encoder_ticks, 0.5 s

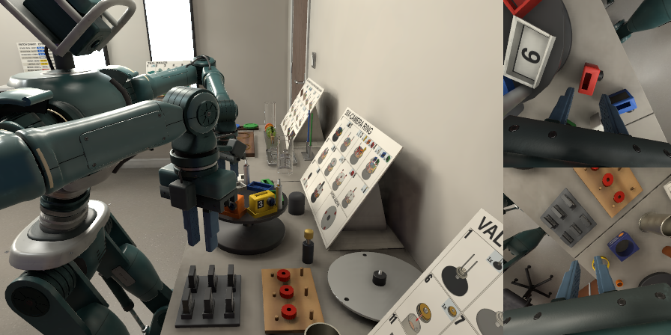R joints 121 76 -110 125 -78 94 -12, 347 -314 198, 0 0 -100, 87 -50 0, 24. L joints 104 45 -113 125 -89 73 -59, 360 160 92, 0 0 -100, -69 72 0, 42. Torso joints 411. Base. Camera 424 -774 505, 1 93 -37, 100 -2 -2
3429,2911,798,3472,1164,3123,1915,24,3232,2565,759,3465,1034,2883,1376,42,411,0,0,2048

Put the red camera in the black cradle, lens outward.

3429,2911,797,3472,1163,3123,1915,24,3208,2559,747,3457,1005,2867,1365,42,411,0,0,2048
